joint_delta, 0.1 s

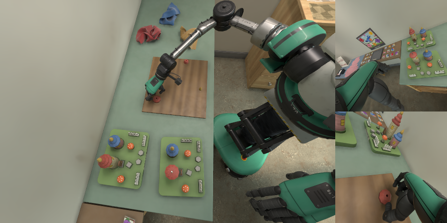R joints 85 75 -87 93 81 -41 7, 577 -380 42, 0 0 -100, 97 24 0, 29, tips 16 16 107, 16 78 108, 7 44 74, -10 40 66, -21 39 59. L joints 100 47 -45 123 75 -115 62, 439 152 361, 0 0 -100, -100 0 0, 96, tips 15 12 123, 21 -106 124, 4 -106 125, -13 -107 122, -28 -104 102. Torso joints 186. Base. Camera 655 30 797, -12 -37 -92, -92 39 -3

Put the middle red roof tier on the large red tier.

R498500499501496503504501t500500500i500500500m500500500r500500500l500500500 B500500500
